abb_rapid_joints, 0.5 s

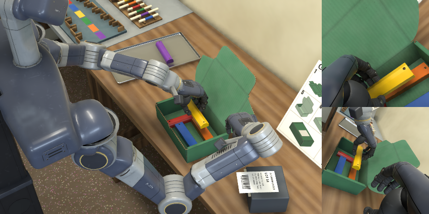R joints 29 42 -1 86 62 -116 -62, 492 -248 183, 10 24 -97, 36 90 26, 39, tips 15 20 124, 21 74 125, 4 74 126, -13 75 122, -27 77 110. L joints 16 55 -78 94 20 -81 59, 519 -17 94, 6 -1 -100, -98 17 -6, 25, tips 15 -28 124, 21 -68 125, 4 -68 125, -13 -69 122, -27 -66 109. Torso joints 594. Base. Camera -173 -942 1259, 37 61 -70, 84 -55 -3
T_ROB_R: MoveAbsJ [29.2,41.8,-1.4,85.8,61.7,-115.7,-61.7], vmax, fine, tool0;
T_ROB_R: g_MoveTo 39.5;
T_ROB_R: Set_thumb [14.9,19.6,124.0];
T_ROB_R: Set_index [21.4,73.9,125.1];
T_ROB_R: Set_middle [3.6,74.4,125.6];
T_ROB_R: Set_ring [-12.8,74.8,121.5];
T_ROB_R: Set_little [-27.3,76.8,109.5];
T_ROB_L: MoveAbsJ [16.5,55.3,-77.7,93.9,20.3,-80.9,58.6], vmax, fine, tool0;
T_ROB_L: g_MoveTo 24.7;
T_ROB_L: Set_thumb [15.4,-28.3,123.6];
T_ROB_L: Set_index [21.0,-67.8,125.3];
T_ROB_L: Set_middle [4.1,-68.2,125.1];
T_ROB_L: Set_ring [-13.3,-68.6,121.5];
T_ROB_L: Set_little [-27.0,-65.6,109.0];
Set_torso [594.0];
Set_base [0.0,0.0,0.0];

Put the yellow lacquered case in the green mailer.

T_ROB_R: g_MoveTo 39.4;
T_ROB_R: Set_thumb [15.0,19.4,124.0];
T_ROB_R: Set_index [21.4,73.5,125.5];
T_ROB_R: Set_middle [3.6,74.5,125.6];
T_ROB_L: MoveAbsJ [16.8,53.9,-78.6,92.6,19.1,-78.9,58.5], vmax, fine, tool0;
T_ROB_L: g_MoveTo 10.0;
T_ROB_L: Set_thumb [16.5,-48.1,117.5];
T_ROB_L: Set_index [20.2,-56.2,121.9];
T_ROB_L: Set_middle [4.3,-61.4,123.0];
T_ROB_L: Set_ring [-13.2,-67.4,121.3];
T_ROB_L: Set_little [-27.0,-66.0,109.0];
Set_base [0.2,0.1,0.0];
